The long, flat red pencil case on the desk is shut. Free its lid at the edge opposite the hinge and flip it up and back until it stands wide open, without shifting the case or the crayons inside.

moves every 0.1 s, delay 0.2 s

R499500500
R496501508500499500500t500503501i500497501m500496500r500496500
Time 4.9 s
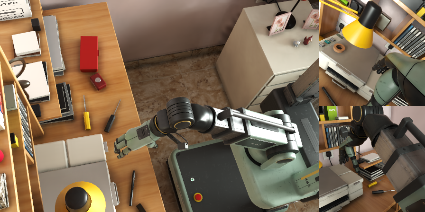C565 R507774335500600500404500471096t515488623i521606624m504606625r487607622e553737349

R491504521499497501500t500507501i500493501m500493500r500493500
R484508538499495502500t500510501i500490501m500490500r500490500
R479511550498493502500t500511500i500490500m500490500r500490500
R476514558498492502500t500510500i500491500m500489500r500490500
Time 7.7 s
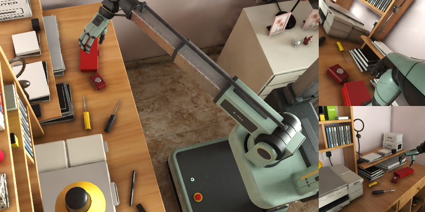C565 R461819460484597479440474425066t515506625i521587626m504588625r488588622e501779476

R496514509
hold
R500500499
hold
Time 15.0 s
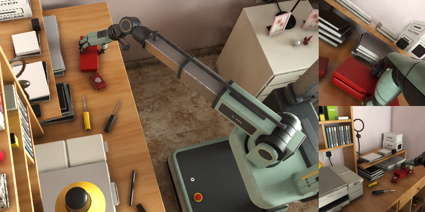C565 R459839464478597499403478491059t515517624i521590625m504592624r488582622e515795455

R499508499501500490500
hold
hold
R501511500
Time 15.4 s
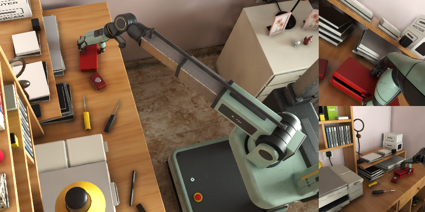C565 R458837464487599499401487492059t515516624i521589625m504592624r487582622e511791455

hold
R501510500500499494500
R499509499501499491500t501508499i500488500
R497506499501500487500t501507499
R495504499502500483500t500506499i500489500m500491501
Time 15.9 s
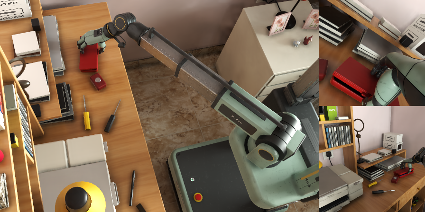C565 R458837464488599499401488492059t515516624i521589625m504592624r487582622e510790455

R494503499502500481500
R493502499502500480500
R493502499502500479500t501507500i500491501r500499500
R492502499502500478500r500499500
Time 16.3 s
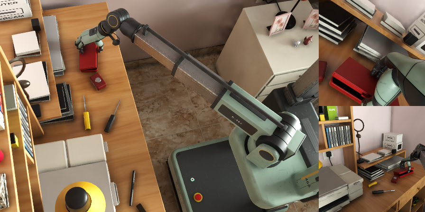C565 R457835464501600501400501492060t515514624i521588625m504590624r488580622e504786455

R492502499502500478500
R493503499503500479500i500493500r500499500
R495503499502500482500t500509499
R500499500501500494500
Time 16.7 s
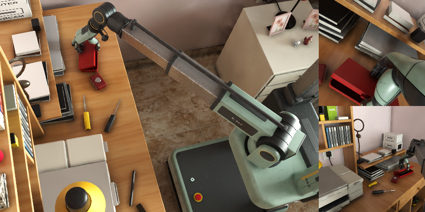C565 R455833464521598502403521492060t515512625i521586625m504588625r488580622e492780455

R506494500499500507500
R511493501498500517500
R512493501497500521500t501508499i500495500m500496500r500499500
R511496501497500523500t501506499i500495500m500495500
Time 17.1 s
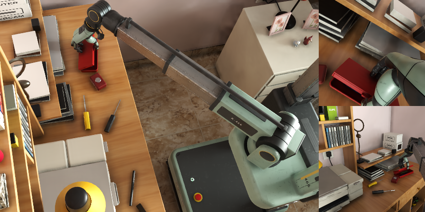C565 R455831464523597502403523492051t515516624i521581625m504584625r488579622e488777455

R510498501497500523500t500505500i500495500m500495500r500499500
R508500501497500523500t499497501i500499500m500499500r500499500
R506501500497500524500t499499501i500498500m500498500r500495500
R503502500497500524500i500496500m500495500r500495500
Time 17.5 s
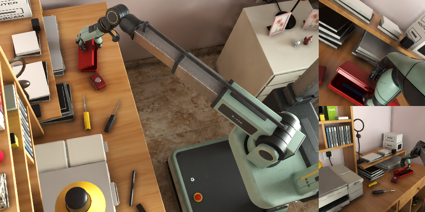C565 R457830464496600500400496491038t516524624i521575625m504579625r488578622e504781455

R502503500497500524500t500501500m500495500r500495500
R500504500497500523500m500495500
R498504500497500523500t500502500m499500500
R495505499497500523500t500506499i500497500m500499500
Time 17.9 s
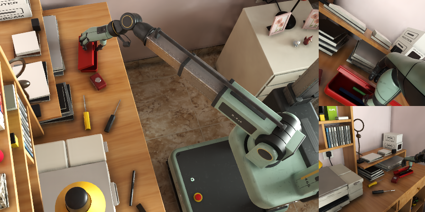C565 R457831464468595497406468491036t515522624i521572625m504575625r488572622e516790455

R494507499497500523500t500499500i501500500m500498500
R491508499497500523500t500498500
R490509499497501522500i500501500
R492507499498501515500
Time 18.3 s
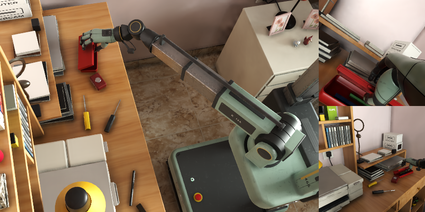C565 R455832464444583495418444492032t515525624i521570625m504572625r488572622e523802456

hold
hold
R500499499500500501500
hold
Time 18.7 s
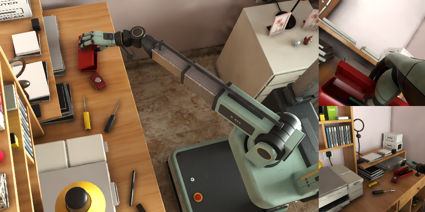C565 R452834464431572494428431494034t515523624i521571625m504572625r488572622e525812456

hold
hold
R499500499501499501500t500503500i500497500m500497500r500496500
R498500499501498501500t500506500i500493500m500493500r500493500
R497499499502497500500t500509500i500491500m500491500r500490500
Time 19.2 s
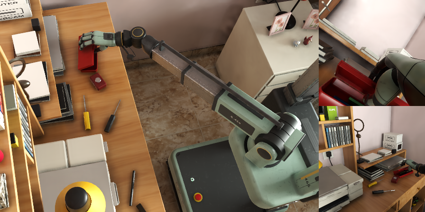C565 R452834464430572494429430494034t515523624i521571625m504572625r488572622e525813455

R497499499502497499500t500511500i500490500m500489500
R495498499503497493500t500503499i500498499m500499499r500495500
R492497499504498486500t501513496i500492498m500496499r500496500
R490495498504499481500t503523491i499487495m500494497r500495500
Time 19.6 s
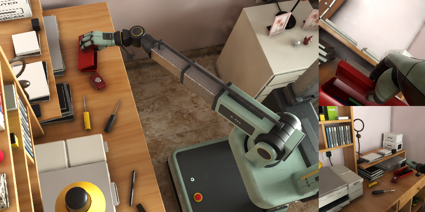C565 R451834464430572494429430490015t515532624i521562625m504562625r488562622e524813456

R489494498503500478500t504528487i499483493m500491496
R489494498503500477500t503521490m500494497
R489495499503500476500t502519491i499485494r500498500
R489496499504500476500t502518492m501495499
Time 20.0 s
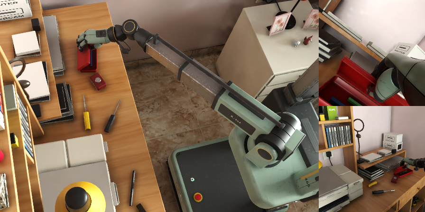C565 R448833463448586495415448487000t516543621i520556624m504556623r488556622e517803457

R489497499504500476500t502517492r500495498
R488499499504501477500t502515494i501486495
R488500499503501477500t501512495i501489496m500496499
R488501498503500476500t501510496i501491497m500497499r501497499
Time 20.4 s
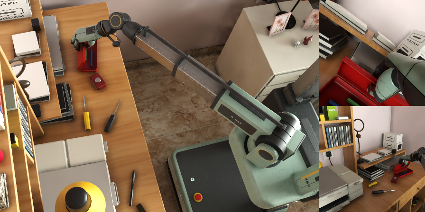C565 R446832463471596497405471486000t515543621i519556624m504556624r487555622e506791457

R488502498503500477500t501508497i500492497m500498499r501498499
R490503498503500480500t500506498i500493498m500499500
R493503499502500484500t500505498r500499500
R496503499
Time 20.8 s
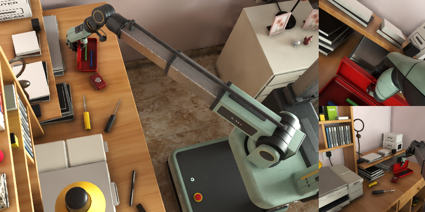C565 R443832463498600500401498486000t516542622i521556624m504556624r488555622e491783457

Rt500504499i500494498
Ri500495498m500500499
Rm500501500
Rm500499500
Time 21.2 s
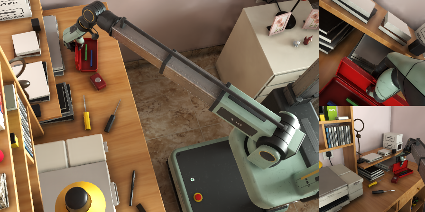C565 R442832463512599501402512486000t516541622i521555624m504556624r488554622e483780456

hold
R499502499501499497500t500506498
R497503499501499494500
R496503499501500492500t499505499
Rt499504499
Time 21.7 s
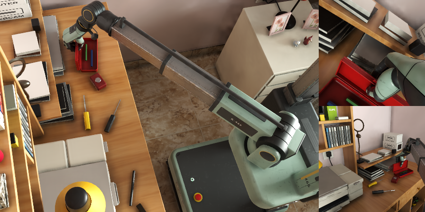C565 R442832463514599501402514486000t516541622i521555624m504556624r488554622e482780456

hold
Ri499496499
Rt500503499
Ri500497499
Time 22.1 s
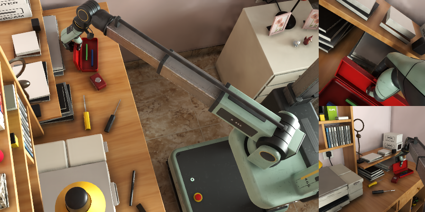C565 R441833463520598502403520486000t515541623i521555624m504556624r488554622e478779456

Rt500501499m500500501r500501500
Rt500501500i500499500m500500501r500501500
R501500499t500501500i499500500m500500499r500499500
R501499499t500501500i499501500m500501499r500501500
Rt500499500i500501500
Ri500501500m500502500r500502500
R501498499t500498500i500501500
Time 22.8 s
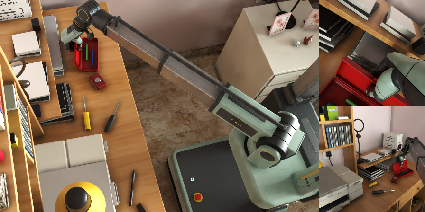C565 R441833463520598502403520486001t515540623i520556625m504556624r488555622e478779456

R501497499t500495500i500505500m500505500r500505500
R502495500500500501500t500490501i500509501m500509501r500511500
R502492500t500487501i500512500m500512501
R503486500500500502500t500486501i500512500m500512501r500512500
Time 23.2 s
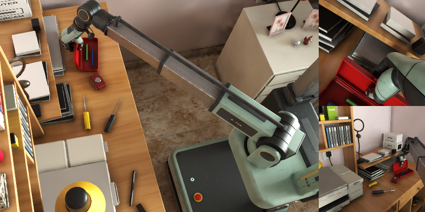C565 R441832463520598502403520486009t515536623i520560625m504560624r488559622e478779456

R502476499500500502500t500486500i500512500m500512500r500513500
R501464499500500504500t500487500i500512500m500511500r500514500
R499456499499501505500t500488500i500512500m500511500r500512500
R499453499500503505500t500489500i500511500m500510500r500511500
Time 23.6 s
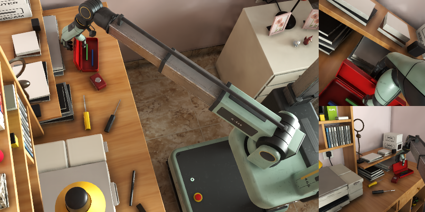C565 R442828463518598502403518486038t515521624i521574625m504574625r487573622e480775456

R503453500500504506500t500492500m500507500
R509454501500504508500
R512463501499503508500
R509477501
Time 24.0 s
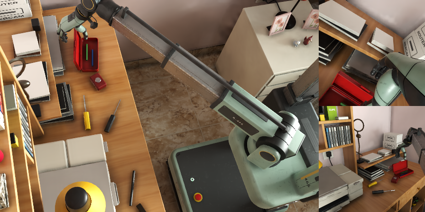C565 R442811463511599501401511489066t515506624i521588625m504587625r487588622e483763455

hold
R500498500500500501500
hold
hold
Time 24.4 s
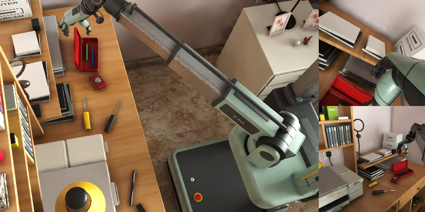C565 R445803463505600500401505491068t515505624i521588625m504588625r487589622e489756455

hold
hold
hold
hold
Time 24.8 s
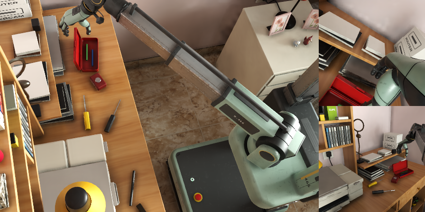C565 R445804463505600501401505491068t515505624i521588625m504588625r487589622e489756455

hold
hold
hold
hold
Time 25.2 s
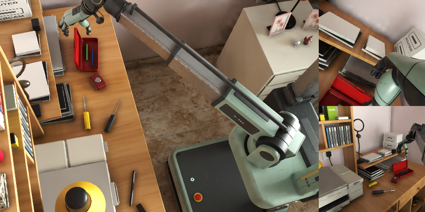C565 R445804463505600501401505491068t515505624i521588625m504588625r487589622e489756455

done
